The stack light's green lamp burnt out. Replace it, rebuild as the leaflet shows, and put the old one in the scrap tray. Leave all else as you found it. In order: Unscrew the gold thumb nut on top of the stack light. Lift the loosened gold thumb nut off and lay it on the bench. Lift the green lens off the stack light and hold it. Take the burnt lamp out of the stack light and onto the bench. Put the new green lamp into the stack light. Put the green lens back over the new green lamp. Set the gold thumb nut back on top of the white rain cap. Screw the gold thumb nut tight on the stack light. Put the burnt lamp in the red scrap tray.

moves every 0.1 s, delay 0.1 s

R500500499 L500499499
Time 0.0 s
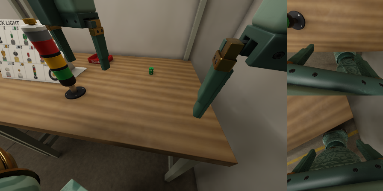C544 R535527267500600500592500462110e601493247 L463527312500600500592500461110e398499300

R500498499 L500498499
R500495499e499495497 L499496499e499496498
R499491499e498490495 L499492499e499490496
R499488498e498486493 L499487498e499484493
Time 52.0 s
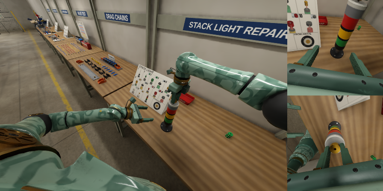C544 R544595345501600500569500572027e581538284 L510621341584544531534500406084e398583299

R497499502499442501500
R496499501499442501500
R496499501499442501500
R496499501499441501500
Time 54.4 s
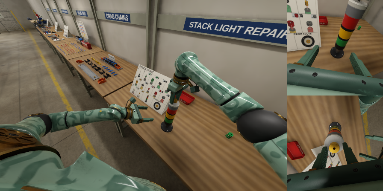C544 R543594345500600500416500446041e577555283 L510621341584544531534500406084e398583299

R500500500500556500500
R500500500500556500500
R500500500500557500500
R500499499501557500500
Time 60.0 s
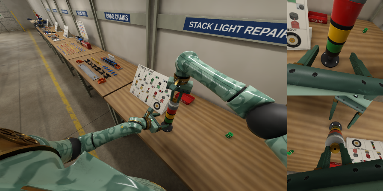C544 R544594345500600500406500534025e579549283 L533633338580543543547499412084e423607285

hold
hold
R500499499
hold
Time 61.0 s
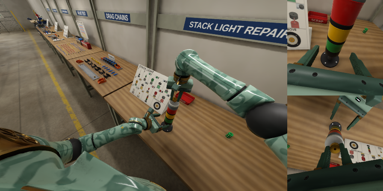C544 R543592345500600500404500529025e579549283 L533633338580543543548499412084e424608285

hold
R499494500
R500488499
R501485498500501500500
R503487495500503500500
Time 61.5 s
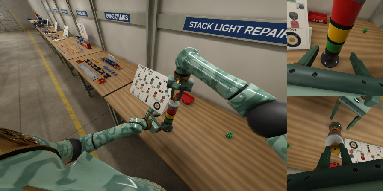C544 R543590345500600500404500529025e579547283 L533633338580543543548499412084e424608285

R506492490500507500500
R508499484500510501500
R511506479500514501500 L502500500
R513512476499517500500 L505501502
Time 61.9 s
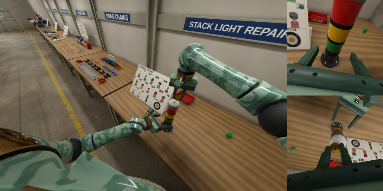C544 R545587341500600501407500538025e585545282 L533633338580543543548499412084e424608285

R513516476499519500500 L510503504
R513520476499520500500 L514504507
R512523477499520500500 L518506510
R512525479500519500500 L520506511501501500500
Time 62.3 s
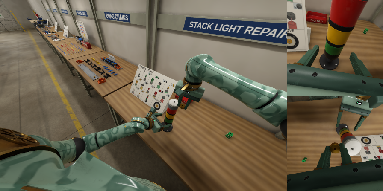C544 R551593331500600500421500561025e597548276 L537635340580543543548499412084e428608286

R511527480500519500500 L519506510
R510529481500519500500 L517506509
R509532482499519500500 L514504508
R508534483500519500500 L510503506
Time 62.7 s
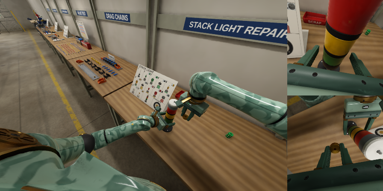C544 R556605323500600500441500581025e604554270 L545638344580542542547500412084e436608290

R508538484500519500500 L507502503
R507540486500518500500 L504501502
R506545487500518500500
R505546489501517500500 L500500500500500500460
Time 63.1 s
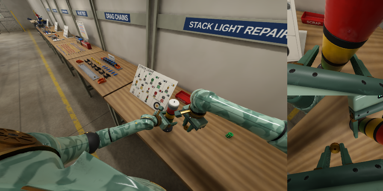C544 R559621317500600499466501594025e608562264 L548639347580543542547500412084e440608292

R504547490500516500500 L500500500500500500460
R503545492500514500500 L500500500500500500460
R502544494501511500500 L500500499500500500490
R502540496501508500500 L500500499500500500490
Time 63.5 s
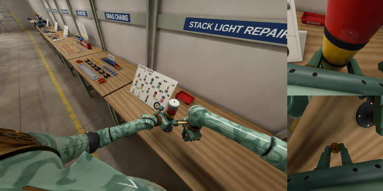C544 R561641313500600499489501599025e607573259 L549639347580543542547500412055e441608292

R501535498501505500500 L500500499500500500490
R500531499500504500500
R500525499
R500520499501501500500
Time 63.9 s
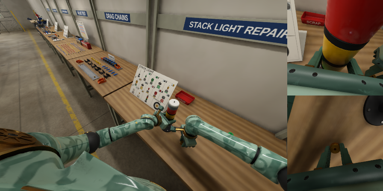C544 R562657312500600499499501600025e603581256 L548639347580543542547499412055e440608292

R500513499
R500508500
hold
hold
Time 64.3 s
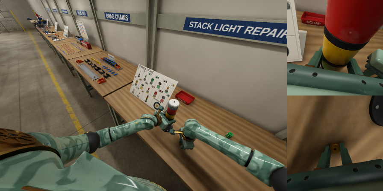C544 R562663312500600500500500600025e601584256 L548639347580543542547499412055e440608292

R500503500500500500524
hold
hold
hold
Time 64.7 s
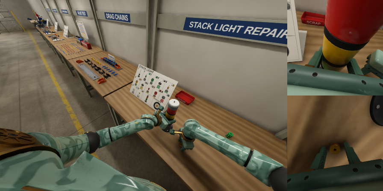C544 R562664312500600500500500600049e600584256 L548639347580543542547499412055e440608292

hold
L499498499
L499494499
L499488499
L500482499
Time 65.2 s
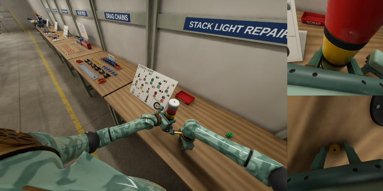C544 R562664312500600500500500600049e600584255 L548638346580543542547500412055e440608292

L500478499
L500473500
L500467500
R500498499500500500517 L500463499
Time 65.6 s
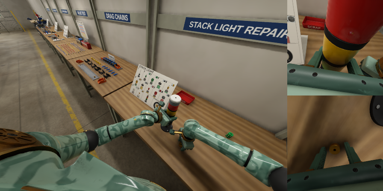C544 R562664312500600500500500600049e600584255 L548628346580543542547499412055e439607293

R499494499 L500461500
R499488500500501500500 L500461499
R499477501500502502500 L500460499
R498467502500504504500 L500460499
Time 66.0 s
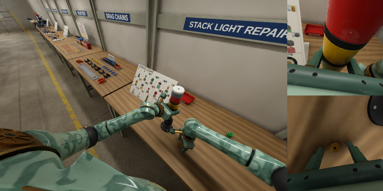C544 R562661312500600500501500600066e601583256 L548612346580543542547500412055e439605297

R497460505501510509500 L500462499
R494456509501515515500 L499465500
R493457514503518519500 L499469500
R492460518505521521500 L498474501
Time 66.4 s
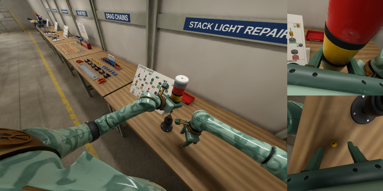C544 R560643315484599503517500599066e608577255 L548597347580543542547500412055e441601302

R492465521506522521500 L495481503
R492469523508522521500 L491485505
R492473525510522521500 L487490507
R493478526511521519500 L483493509
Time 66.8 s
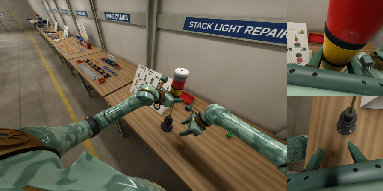C544 R557629324459589522547500588066e613576249 L545590348580543542547500412055e440598306

R493485525511518515500 L479496512
R493492522510515512500 L476498514
R493499517507510508500 L475499515
R495503510504505503500 L476499514500499500500
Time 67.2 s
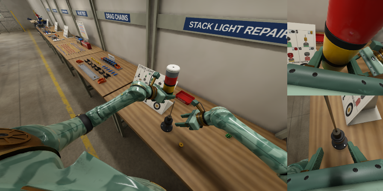C544 R554624334450574544567501574066e613581244 L536589353580543542547500412055e432595308

R497503505502502501500 L479499512
L484500509
L490500506
L494499503
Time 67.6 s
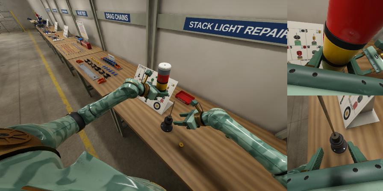C544 R553624336450572547569500572066e612583244 L529589358580543543548500412055e424592308

L497499501
hold
hold
R498502502
R495505505
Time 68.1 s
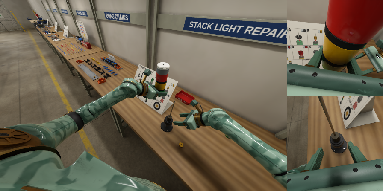C544 R553625336450572547569500572066e612583244 L528589359579543543548500412055e423592308

R490511510
R486515514
R484518516
R485517515
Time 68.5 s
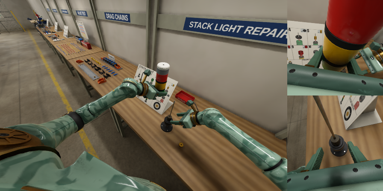C544 R549629340450572547569500573066e607585248 L528589359579543543548500412055e423592308

R487515513
R489512510
R493508507
R496504504
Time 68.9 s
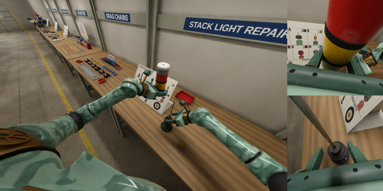C544 R543636346450572547569500573066e599587254 L528589359579543543548500412055e423592308

R498501501
hold
hold
R500500500500500500460
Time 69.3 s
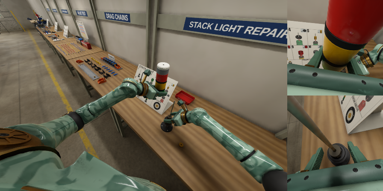C544 R542637347450572547569500572066e598588255 L528589359579543543548500412055e423592308

R500500500500500500460
R500499500500500500460
R500499499500500500467
hold
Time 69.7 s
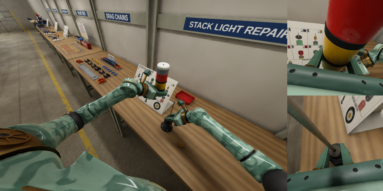C544 R542637347450572547569500572027e597588255 L528589359579543543548500412055e423592308

hold
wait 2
R500494499
R500487499
R500476500
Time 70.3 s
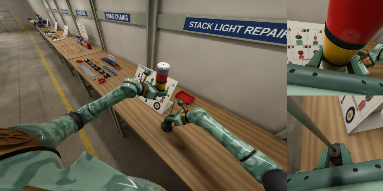C544 R542636347450572547569500572027e598588255 L528589359579543543548500412055e423592308

R500464500
R500454500
R500447500
R500445500
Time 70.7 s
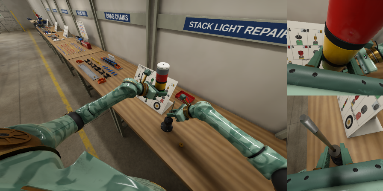C544 R542622347450572548569500572027e602582256 L528589359579543543548500412055e423592308

R500445500
R500450500
R500455500
R500463500500500500500
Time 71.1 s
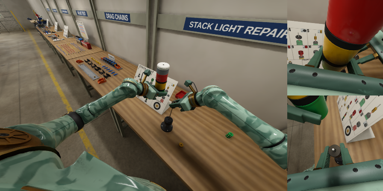C544 R542600347450572548569500572027e607572260 L528589359579543543548500412055e423592308

R501471500
R507480499500501500500
R516489497500503500500
R527501494500505500500
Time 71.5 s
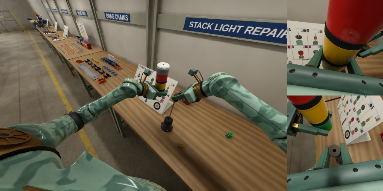C544 R543588347451573548570500572027e609565262 L528589359579543543548500412055e423592308

R535511493500508500500
R541521492500510500500
R544528491500510500500
R543534491500510500500
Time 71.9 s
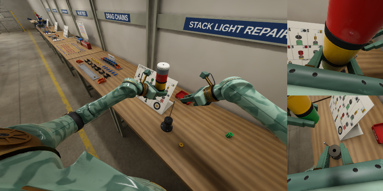C544 R557592345456573553577500564027e615567253 L528589359579543543548500412055e423592308

R539538492500511500500
R536542493500511500500
R533544493500511500500
R530547494500510499500
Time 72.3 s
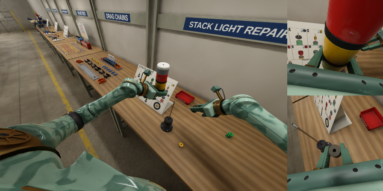C544 R574607342464573559586501552027e619573242 L528589359579543543548500412055e423592308

R525549495501509499500
R522551495501509500500
R518551495500509500500
R514550496500507499500
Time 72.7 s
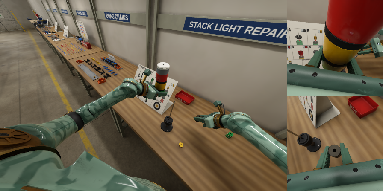C544 R586628340473572563592500539027e618581235 L528589359579543543548500412055e423592308

R510549497500506499500
R507544498500504500500
R504539499500503500500
R502530499
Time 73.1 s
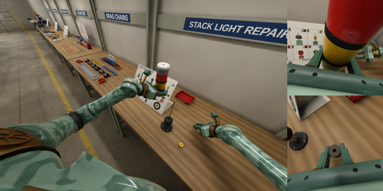C544 R591649339478573565595500531027e612589234 L528589359579543543548500412055e423592308

R501524499500501499500
R500516500
R500510500500501500500
hold
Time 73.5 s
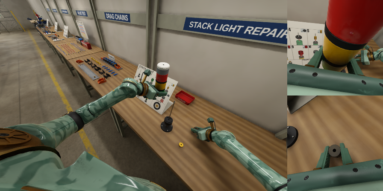C544 R592660339480573566596500530027e608592236 L528589359579543543548500412055e423592308

hold
hold
R499502499500500500539
hold
hold
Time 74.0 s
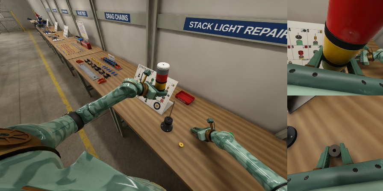C544 R592661339480572566596500529035e608593236 L528589359579543543548500412055e423592308

hold
R500498499
R501494497
R502490494
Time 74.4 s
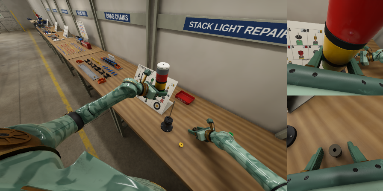C544 R592661339480572566596500529066e607593236 L528589359579543543548500412055e423592308

R503483490
R505476487500501500500
R513474484500504500500
R521476483500507500500
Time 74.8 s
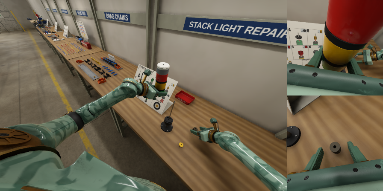C544 R593654335481572566596500528066e612591230 L528589359579543543548500412055e423592308

R530483481500511500500
R538487479500514500500
R543492478500516500500
R547494478500518500500
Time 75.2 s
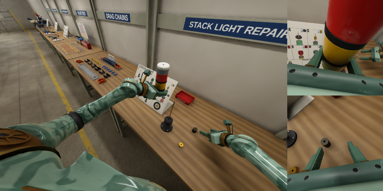C544 R605646327491573568599500513066e618587220 L528589359580543543548500412055e423592308

R549497479500518500500
R548499481500518500500
R546501483500517500500
R541503485500515500500
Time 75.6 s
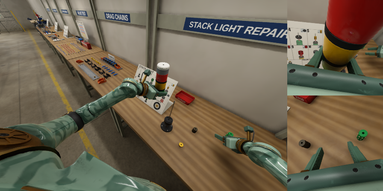C544 R626645318509573568599500487066e621585211 L528589359579543543548500412055e423592308

R535504489500512499500
R528505493500509499500
R518506498500506500500
R510505501
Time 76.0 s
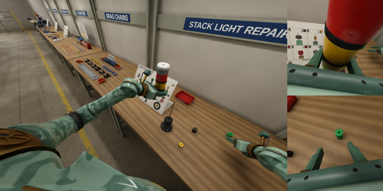C544 R641647314521573565595500470066e621585209 L528589359579543543548500412055e423592308

R504502502
R501500501500501499500
hold
hold
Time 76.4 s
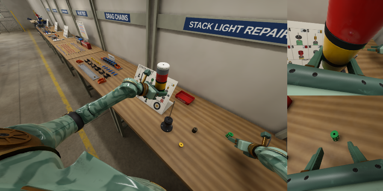C544 R644648314523573565594500467066e620586210 L528589359579543543548500412055e423592308

R501502503
R503506507
R506511514
R508515519
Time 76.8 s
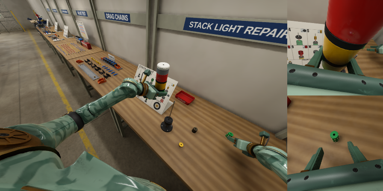C544 R644649316523573565594500467066e620586212 L528589359579543543548500412055e423592308

R508517523
R509516523
R508514520
R506511515
